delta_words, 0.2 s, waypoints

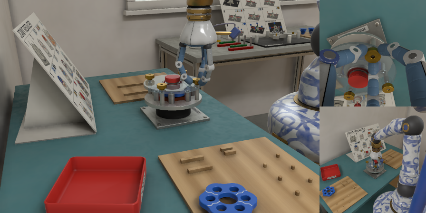R 91 249 844, -1 100 0, -51 0 -86, 20, tips 0 -18 146, 15 8 147, -16 11 147. Base. Camera 361, -1 36 93, 100 3 0

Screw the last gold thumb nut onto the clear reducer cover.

R left 1 up 1 away 1 cw 30 close 15t500510496i484492492m514489492 B500500500
